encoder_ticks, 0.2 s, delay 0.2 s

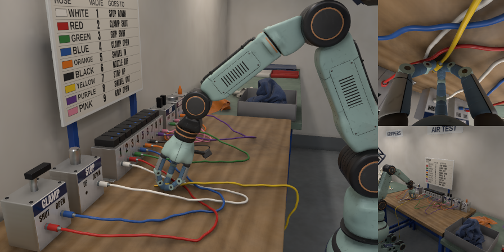R joints -9 4 113 1 29 -93, 489 82 15, 34 9 -93, -19 98 3, 5, tips 0 -19 145, 5 4 145, -5 4 145. Torso joints 73. Base. Camera 173 887 461, 28 -91 -30, -96 -29 -1
1948,2088,3337,2058,2382,988,5,0,-19,145,5,4,145,-5,4,145,73,0,0,2048

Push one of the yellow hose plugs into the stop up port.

1920,2061,3287,2029,2457,1047,21,0,2,135,-20,-11,124,20,-12,124,73,0,0,2048
